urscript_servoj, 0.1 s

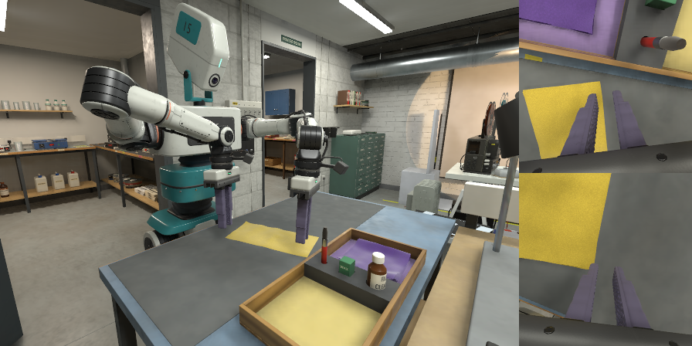R joints 110 27 -111 130 -87 73 79, 318 -94 64, 7 -4 -100, 34 -94 6, 22. L joints 94 3 -99 59 101 -82 -106, 544 -13 64, -1 -7 -100, 34 -94 6, 22. Torso joints 367. Base. Camera 892 -532 364, -68 70 -20, 72 70 -1
servoj([1.9171, 0.4795, -1.9343, 2.2630, -1.5184, 1.2741, 1.3746]) # right
rq_move(211) # right
servoj([1.6398, 0.0514, -1.7324, 1.0251, 1.7627, -1.4264, -1.8425]) # left
rq_move(211) # left
set_torso([0.367])
set_base([0.000, 0.000, 0.0000])

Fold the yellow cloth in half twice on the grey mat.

rq_move(131) # right
servoj([1.6381, 0.0520, -1.7328, 1.0256, 1.7617, -1.4250, -1.8425]) # left
rq_move(131) # left
